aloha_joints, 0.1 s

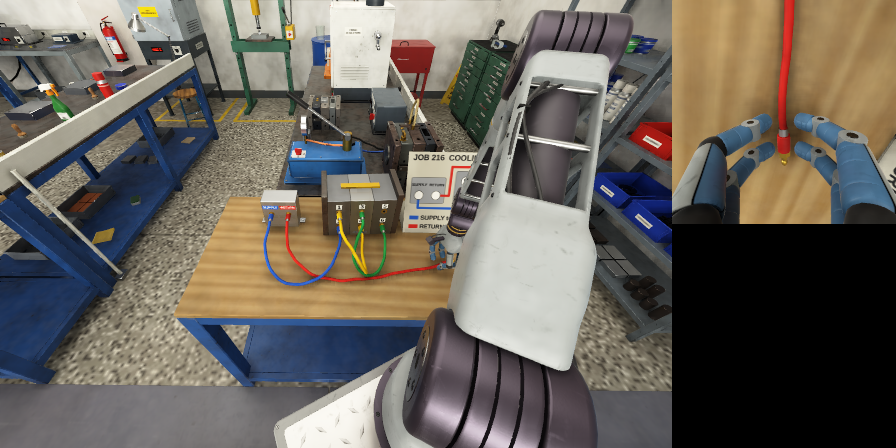R joints 50 56 110 0 15 -41, 497 -387 852, 0 0 -100, 99 -17 0, 24, tips 19 -20 146, 18 19 145, -18 20 145, -18 -19 146. Torso joints 572. Base. Head -25 45. Camera 175 156 1547, 64 -30 -71, -42 -91 0
[0.873, 0.976, 1.913, 0.007, 0.254, -0.713, 0.19, 0.019, -0.020, 0.146, 0.018, 0.019, 0.145, -0.018, 0.020, 0.145, -0.018, -0.019, 0.146, 0.572, 0.000, 0.000, 0.000, -0.437, 0.785]

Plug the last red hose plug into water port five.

[0.873, 1.008, 1.901, 0.007, 0.232, -0.714, 0.22, 0.019, -0.022, 0.147, 0.018, 0.022, 0.146, -0.018, 0.022, 0.147, -0.018, -0.022, 0.146, 0.572, 0.000, 0.000, 0.000, -0.439, 0.785]
